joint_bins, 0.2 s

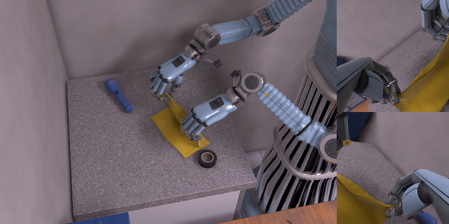R joints 23 25 -19 96 23 -59 11, 581 -122 956, 0 0 -100, 95 30 0, 2, tips 17 81 125, 24 99 126, 6 101 126, -11 97 123, -28 100 107. L joints 25 20 -40 108 -8 -83 56, 518 53 956, -1 0 -100, -99 -10 1, 0, tips 16 -85 124, 25 -102 127, 7 -102 126, -11 -100 123, -28 -102 106. Torso joints 532. Camera 773 812 1935, -13 -65 -75, -98 20 0

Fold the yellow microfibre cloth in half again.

132 127 128 126 128 126 129 5 128 128 128 128 128 128 128 128 128 128 128 128 128 128 128 129 129 131 129 131 127 126 0 128 128 128 128 128 128 128 128 128 128 128 128 128 128 128 128
